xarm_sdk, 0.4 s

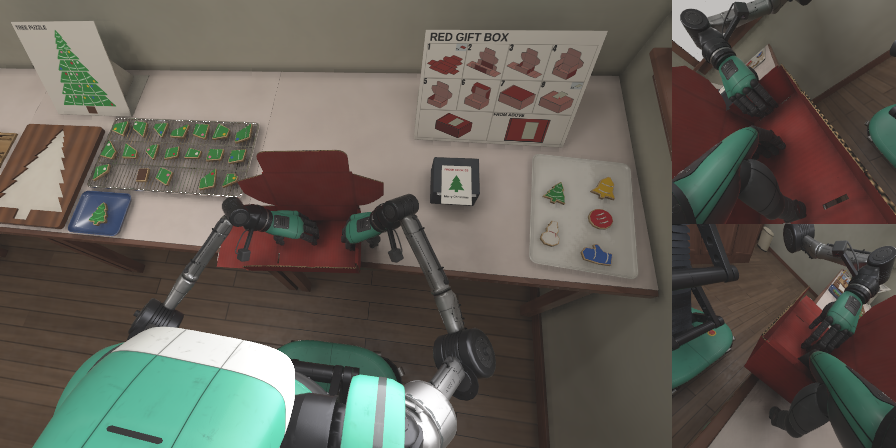R 460 -129 822, 1 -5 -100, -14 99 -5, 30, tips 15 24 124, 22 69 125, 4 69 125, -12 71 121, -28 73 109. L 457 57 817, 1 -1 -100, -13 99 -1, 78, tips 15 -1 125, 21 -95 125, 4 -93 125, -12 -95 122, -28 -96 107. Base. Camera 149 -210 1764, 36 16 -92, 13 -98 -12
right.set_servo_cartesian([460.4, -128.8, 821.9, -176.9, 0.0, -171.9])
right.set_gripper_position(269)
right.move_thumb(15.3, 23.6, 124.2)
right.move_index(21.5, 69.1, 125.5)
right.move_middle(4.1, 68.7, 125.0)
right.move_ring(-12.0, 71.4, 121.3)
right.move_little(-27.9, 73.1, 109.2)
left.set_servo_cartesian([457.3, 57.0, 817.0, -179.5, 0.7, -172.4])
left.set_gripper_position(690)
left.move_thumb(15.0, -0.7, 124.9)
left.move_index(20.8, -94.5, 125.5)
left.move_middle(3.9, -92.8, 125.3)
left.move_ring(-12.1, -95.1, 122.0)
left.move_little(-27.7, -95.6, 106.8)
base.move(0.0, 0.0, 0.0)

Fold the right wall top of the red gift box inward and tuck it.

right.set_servo_cartesian([469.1, -130.9, 817.1, -174.7, -0.4, -172.2])
right.set_gripper_position(139)
right.move_thumb(15.4, 23.4, 124.2)
right.move_index(20.4, 61.8, 123.4)
right.move_middle(4.1, 67.2, 125.0)
right.move_little(-27.6, 72.8, 109.2)
left.set_servo_cartesian([457.1, 59.9, 800.8, -179.9, -0.1, -172.6])
left.set_gripper_position(730)
left.move_thumb(13.9, 2.2, 124.2)
left.move_index(21.3, -94.0, 125.5)
left.move_middle(4.0, -96.0, 126.2)
left.move_ring(-12.1, -95.2, 122.0)
left.move_little(-27.6, -96.4, 106.0)
base.move(0.1, 0.1, 0.0)
